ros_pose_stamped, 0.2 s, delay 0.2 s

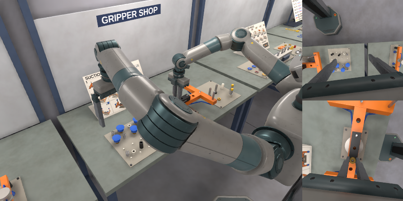R 652 -29 141, 0 0 -100, -100 8 0, 25. L 544 472 376, 0 0 -100, 0 100 0, 128. Base. Camera 9 785 887, 59 -55 -59, -69 -73 -2
right_pose: {position: {x: 0.6518, y: -0.0292, z: 0.1409}, orientation: {x: -0.677, y: 0.736, z: 0.000, w: 0.002}}
right_gripper: {position: 0.0247}
left_pose: {position: {x: 0.5437, y: 0.4719, z: 0.3756}, orientation: {x: -0.001, y: 1.000, z: 0.000, w: 0.001}}
left_gripper: {position: 0.1280}
base: {forward: 0.0000, left: 0.0000, turn_left: 0.000}

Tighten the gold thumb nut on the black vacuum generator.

right_pose: {position: {x: 0.6518, y: -0.0298, z: 0.1381}, orientation: {x: -0.931, y: 0.365, z: 0.000, w: 0.001}}
right_gripper: {position: 0.0347}
left_pose: {position: {x: 0.5441, y: 0.4720, z: 0.3753}, orientation: {x: -0.001, y: 1.000, z: -0.001, w: 0.000}}
base: {forward: 0.0000, left: 0.0001, turn_left: 0.000}
